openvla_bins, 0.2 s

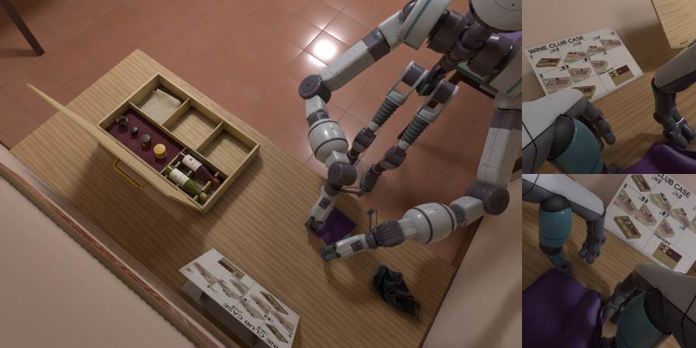R 234 186 1423, -7 40 91, -60 71 -36, 29, tips 21 33 153, 30 83 155, 6 83 155. L 273 300 1366, -45 28 85, 78 -35 52, 30, tips 22 -33 153, 30 -83 155, 6 -83 155. Base. Camera 2197, 8 -40 -91

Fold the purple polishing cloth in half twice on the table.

128 128 128 128 128 128 65 128 128 128 128 128 128 128 128 128 128 129 130 128 128 128 63 128 128 128 128 128 128 128 128 128 128 128 128
